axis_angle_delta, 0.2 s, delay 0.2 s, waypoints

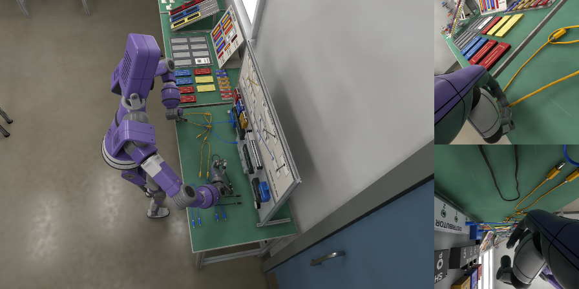R 457 -151 146, 52 76 39, -32 60 -73, 6, tips 18 32 106, 18 62 107, 6 44 74, -10 41 66. L 246 245 16, 0 -1 -100, -35 -94 1, 0, tips 18 -38 106, 19 -52 108, 7 -44 65, -10 -41 57. Base. Camera 153 -886 1576, 17 50 -85, 98 -19 8

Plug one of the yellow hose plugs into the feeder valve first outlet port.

right position: 0.0 0.0 0.0; rotation: -0.45 -0.72 0.52 0.5; gripper: 0.7; thumb: 0.0 -0.1 0.0; index: 0.1 0.1 0.0; middle: 0.0 0.0 0.1; ring: 0.0 0.0 0.0
left position: 0.1 0.0 1.1; rotation: 1.00 0.03 0.07 0.1; gripper: 0.1; thumb: 0.0 -0.6 -0.3; index: 0.1 0.5 -0.3; middle: 0.0 -0.1 -0.2; ring: 0.0 -0.1 -0.1
base: 0.0 0.0 0.1
